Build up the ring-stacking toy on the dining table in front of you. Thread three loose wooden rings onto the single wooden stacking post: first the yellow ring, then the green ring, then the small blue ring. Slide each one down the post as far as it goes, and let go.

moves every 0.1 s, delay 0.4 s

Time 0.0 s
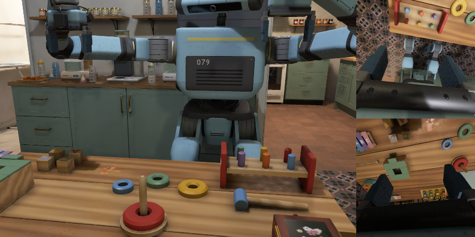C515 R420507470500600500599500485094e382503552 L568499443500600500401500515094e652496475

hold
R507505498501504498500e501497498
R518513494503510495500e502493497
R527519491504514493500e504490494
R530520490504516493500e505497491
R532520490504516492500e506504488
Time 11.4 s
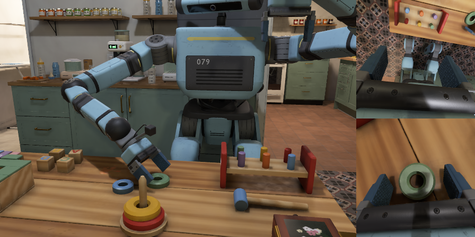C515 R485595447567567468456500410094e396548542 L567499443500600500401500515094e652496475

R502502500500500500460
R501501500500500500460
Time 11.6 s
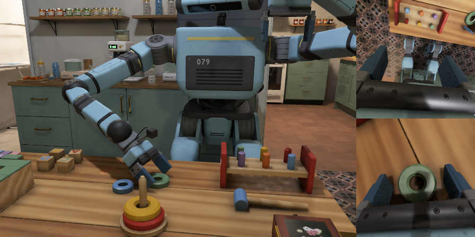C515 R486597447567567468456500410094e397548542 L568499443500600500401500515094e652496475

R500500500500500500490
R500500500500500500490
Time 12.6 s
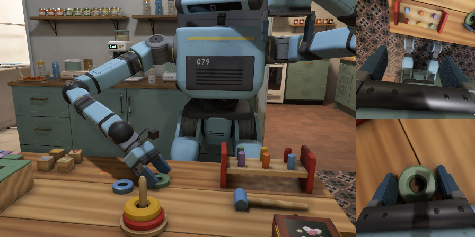C515 R486597447567567468456500410071e397549542 L568499443500600500401500515094e652496475

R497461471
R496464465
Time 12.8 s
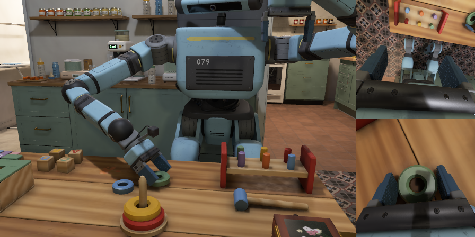C515 R486591446567567468456500410071e396546541 L567499443500600500401500515094e652496475

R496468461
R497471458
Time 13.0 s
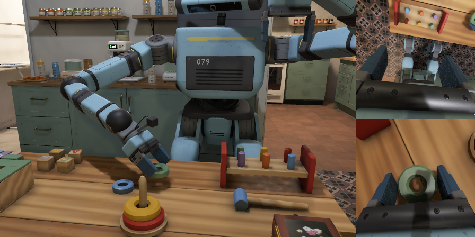C515 R486583442567567468456500410072e397542538 L568499443500600500401500515094e652496475

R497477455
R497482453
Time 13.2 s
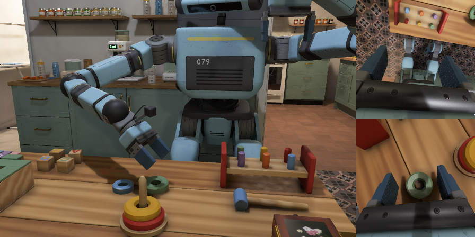C515 R485575434567567468457500410072e399540533 L567499443500600500401500515094e652496475

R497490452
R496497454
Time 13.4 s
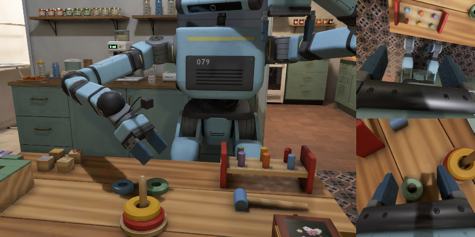C515 R484568425567567468457500410072e404538527 L568499443500600500401500515094e652496475

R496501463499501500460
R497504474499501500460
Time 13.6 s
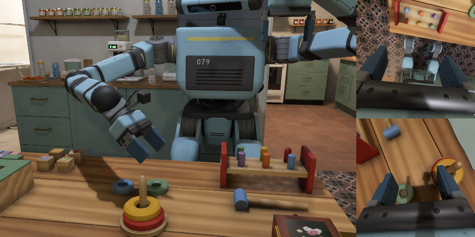C515 R483564414567567468457501410072e410536520 L568499443500600500401500515094e652496475

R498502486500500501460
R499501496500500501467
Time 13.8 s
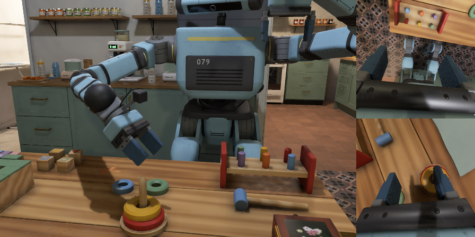C515 R482563404567567468457501410061e418535513 L568499443500600500401500515094e652496475

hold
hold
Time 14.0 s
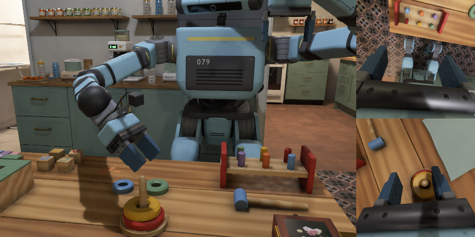C515 R481564398567566468457500410033e424534509 L568499443500600500401500515094e652496475

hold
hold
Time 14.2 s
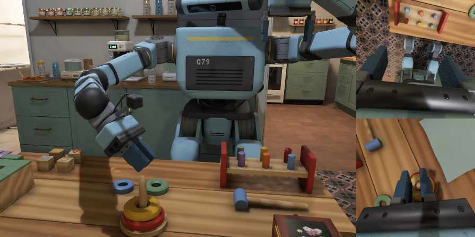C515 R481564397567567468457500410000e425534508 L568499443500600500401500515094e652496475

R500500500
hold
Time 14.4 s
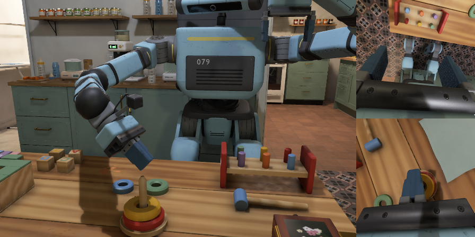C515 R481564397567567468457500410000e425534509 L568499443500600500401500515094e652496475

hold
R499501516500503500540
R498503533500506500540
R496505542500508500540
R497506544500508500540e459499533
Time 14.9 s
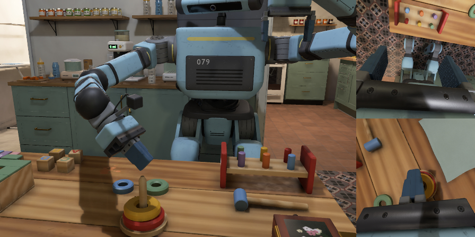C515 R481564397567567468457500410000e425534509 L567499443500600500401500515094e652496475

R498509545500508499540
R497512545500508499527
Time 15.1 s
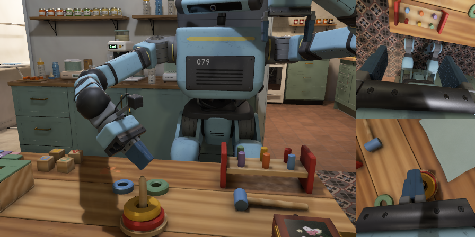C515 R481564402566567466454500411017e417535514 L568499443500600500401500515094e652496475

R497516545500508500500
R499519543500508500500
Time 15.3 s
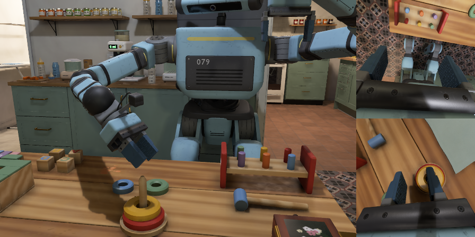C515 R480565411563567461448500415056e408535522 L568499443500600500401500515094e652496475

R501524538500508500500
R502528531501507500500
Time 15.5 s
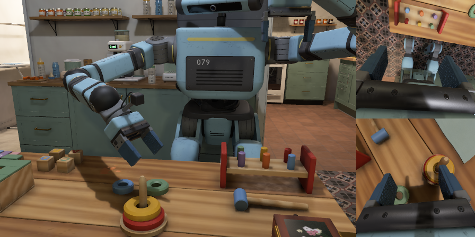C515 R480567418561567458444500417086e404535526 L568499443500600500401500515094e652496475

R502530519501506499500
R501527507500505499500
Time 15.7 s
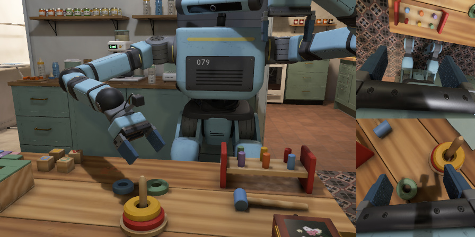C515 R479570428558567454439499421094e397535533 L567499443500600500401500515094e652496475

R501516501500503500500
R501505500
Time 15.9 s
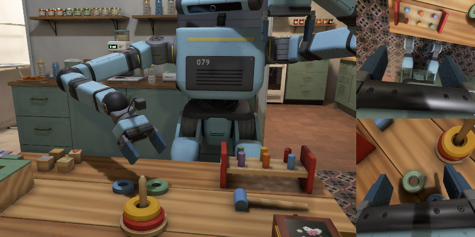C515 R480577439555567450433499426094e392537541 L568499443500600500401500515094e652496475

hold
hold
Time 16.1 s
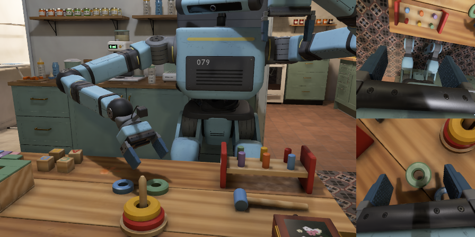C515 R480582441553567448430500429094e392538542 L568499443500600500401500515094e652496475

R503510495
R507519490e510506489
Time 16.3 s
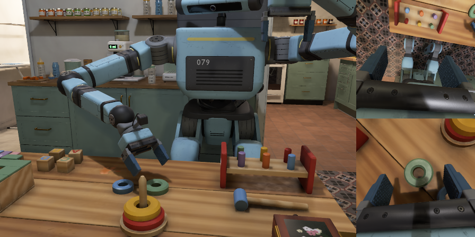C515 R480586442552567446428500431094e392540542 L567499443500600500401500515094e652496475

R509522490
R508518492
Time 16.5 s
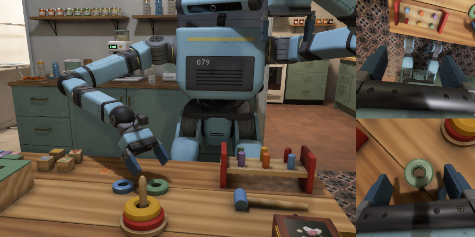C515 R480586442552567446428500430094e392540542 L568499443500600500401500515094e652496475

R506513495
R504508496
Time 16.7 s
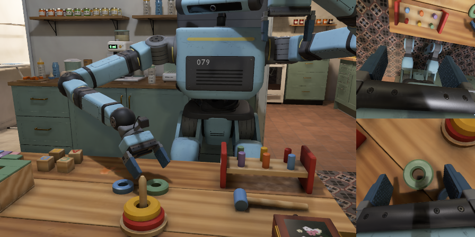C515 R482590440552567447428500430094e395542540 L568499443500600500401500515094e652496475

R501504497
R500502499500500500460
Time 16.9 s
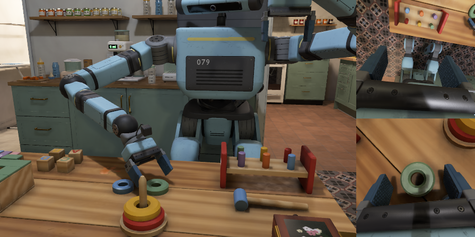C515 R483594438552567447428500430094e397544538 L568499443500600500401500515094e652496475

R500501499500500500460
R501502499500500500460
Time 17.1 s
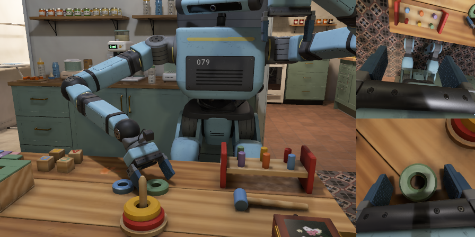C515 R484596437552567447428500430094e398545537 L568499443500600500401500515094e652496475

R501501499500500500460
R500501500500500500490
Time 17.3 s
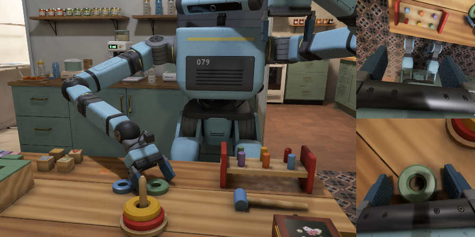C515 R484597436552567447428500430094e398545537 L568499443500600500401500515094e652496475

R500501500500500500490
R500501500500500500490
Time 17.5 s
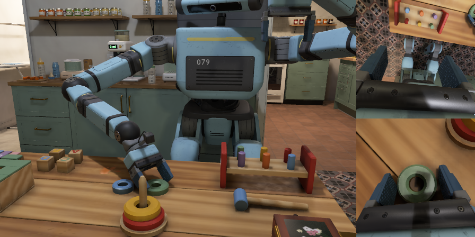C515 R485597436552567447428500430073e398545537 L568499443500600500401500515094e652496475

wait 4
R500487498
R500471494
R500459487
R500455480
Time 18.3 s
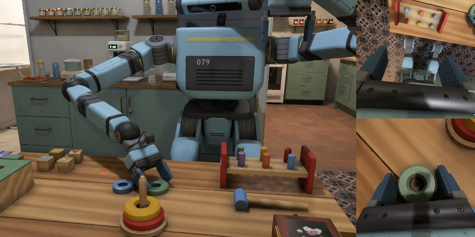C515 R485597436552567447428500430073e399545537 L568499443500600500401500515094e652496475

R499456472e507479482
R498459466
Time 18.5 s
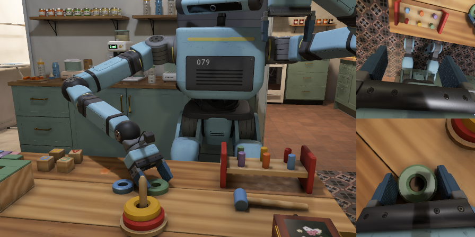C515 R485593435552567446428500430073e398543536 L567499443500600500401500515094e652496475

R495464461
R495471458
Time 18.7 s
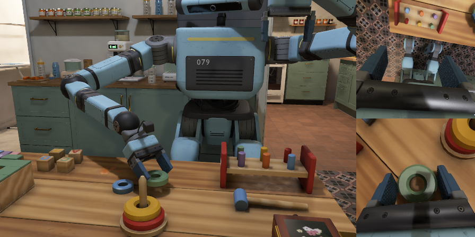C515 R484583432552567446428500430073e399539533 L568499443500600500401500515094e652496475

R496481455
R497490455
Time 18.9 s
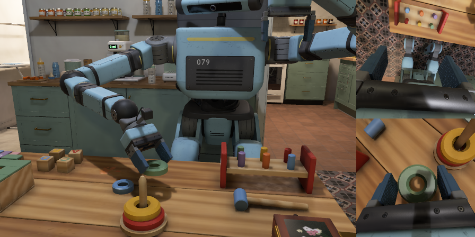C515 R484574425552567447428500430073e401535529 L567499443500600500401500515094e652496475

R497498462
R496502473
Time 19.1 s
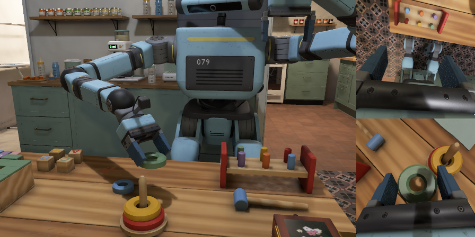C515 R483568419552567447428500430073e403533526 L568499443500600500401500515094e652496475

R497503486
hold
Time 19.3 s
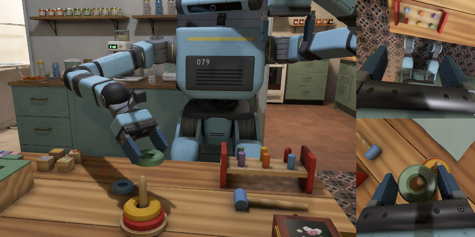C515 R482563407552567447429500430073e411532517 L568499443500600500401500515094e652496475

hold
hold
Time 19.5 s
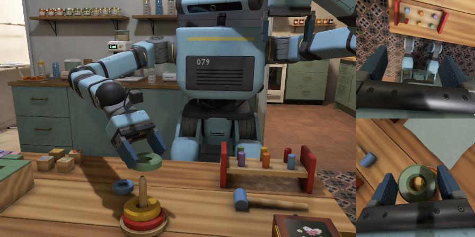C515 R481563399552567447429500430073e416532514 L568499443500600500401500515094e652496475

R499508500
R498515500
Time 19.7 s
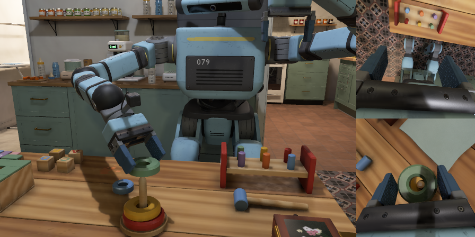C515 R481563397552567447428500430073e417533513 L568499443500600500401500515094e652496475

R498518501
R499517501
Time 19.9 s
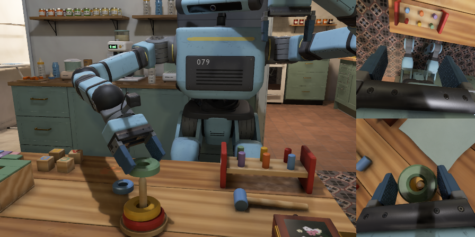C515 R481563397552567447428500430073e417533513 L568499443500600500401500515094e652496475

R500520500
R500523499
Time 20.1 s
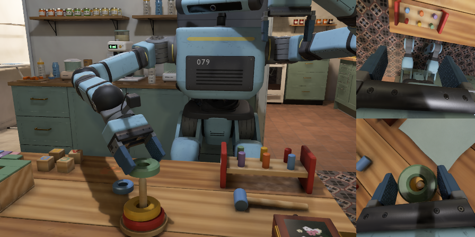C515 R480566397552567447428500430073e417534514 L568499443500600500401500515094e652496475

R500525499
R500525500
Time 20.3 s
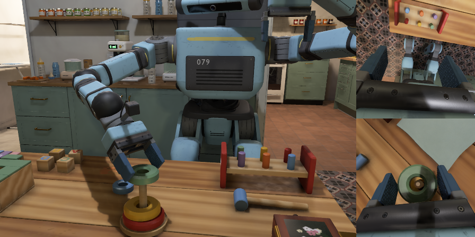C515 R480570397552567447428500430073e418536514 L567499443500600500401500515094e652496475

R500521500
R499513499
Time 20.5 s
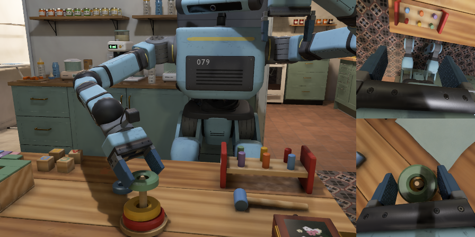C515 R480574397552567447428500430073e419539514 L568499443500600500401500515094e652496475

R500507500
hold
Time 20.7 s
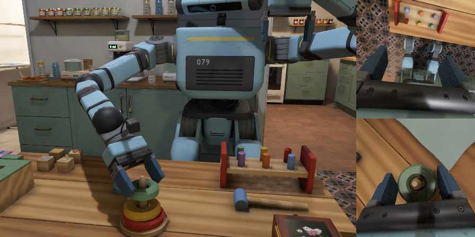C515 R480580397552567447428500430073e420541514 L567499443500600500401500515094e652496475

hold
hold
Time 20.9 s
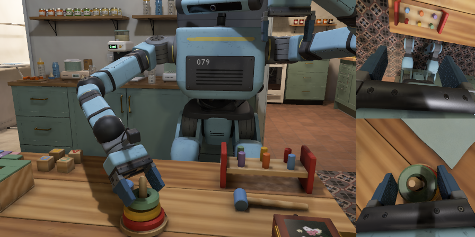C515 R480583396552567447428500430073e420542514 L567499443500600500401500515094e652496475

R500503500500500500514
hold
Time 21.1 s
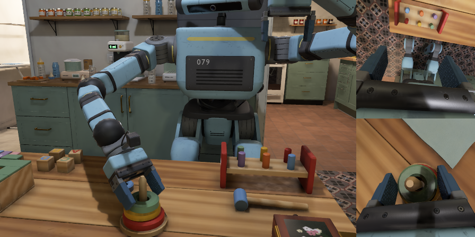C515 R480584396552567446428500430073e421543514 L568499443500600500401500515094e652496475

hold
hold
hold
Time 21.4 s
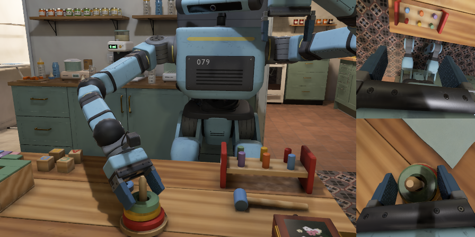C515 R480584396552566446428500430073e421543514 L568499443500600500401500515094e652496475

hold
R496495505500500500507
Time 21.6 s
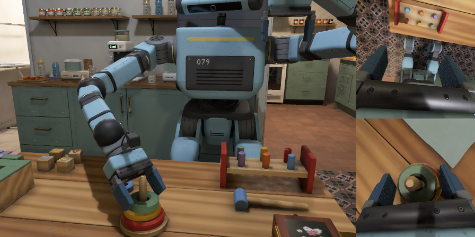C515 R480585396552567447428500430087e421543514 L568499443500600500401500515094e652496475

R490489512
R483485522
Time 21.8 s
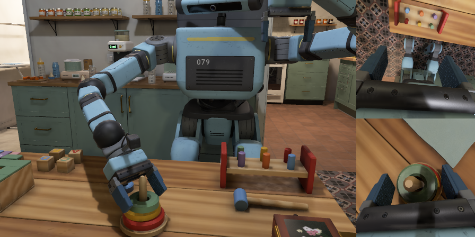C515 R480585396552567447428500430087e421543514 L568499443500600500401500515094e652496475

R479485533
R477488539
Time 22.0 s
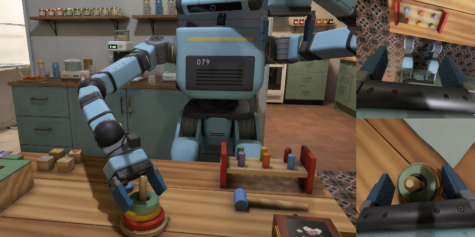C515 R479584397552567446428500430094e420543515 L568499443500600500401500515094e652496475

R476492542
R476495543
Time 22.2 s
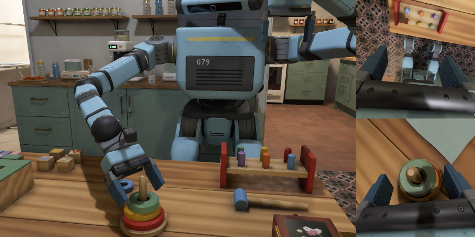C515 R476581402552567446428500430094e414541519 L568499443500600500401500515094e652496475

R477499543e467491537
R478505545
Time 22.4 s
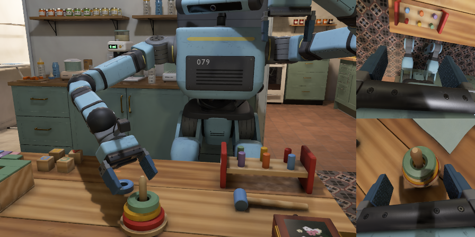C515 R471578410552567446428500431094e405540526 L568499443500600500401500515094e652496475

R479510546
R484515539
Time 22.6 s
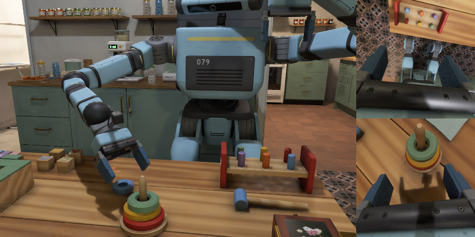C515 R466577420552567446428500431094e398538534 L568499443500600500401500515094e652496475

R490520526
R495518514
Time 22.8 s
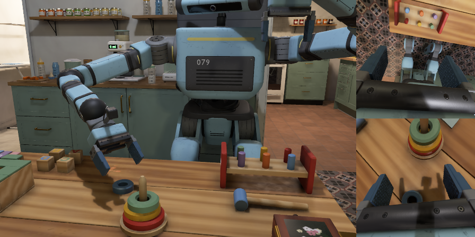C515 R461578430552567446428500431094e391536543 L568499443500600500401500515094e652496475

R498510506
R500502501
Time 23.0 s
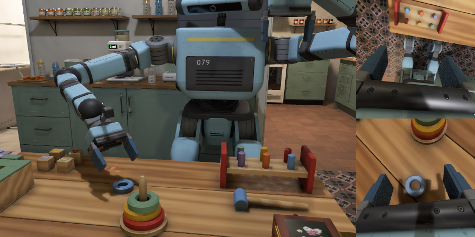C515 R457581439552567446428500431094e386536551 L568499443500600500401500515094e652496475

hold
hold
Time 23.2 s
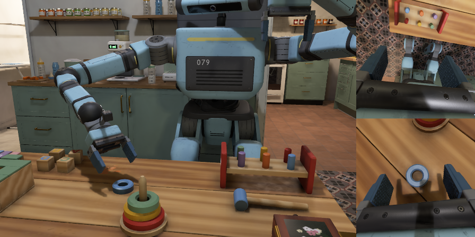C515 R456585442552567446428500430094e385537554 L567499443500600500401500515094e652496475

R504510495
R508519491
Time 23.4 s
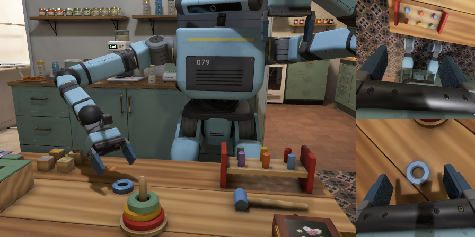C515 R456585443552567446428500430094e385537554 L567499443500600500401500515094e652496475

R510522490
R509519491
R507514494
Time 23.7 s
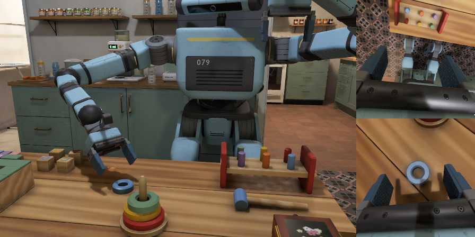C515 R456586442552567446428500430094e386538553 L568499443500600500401500515094e652496475

R504509496
R502505498
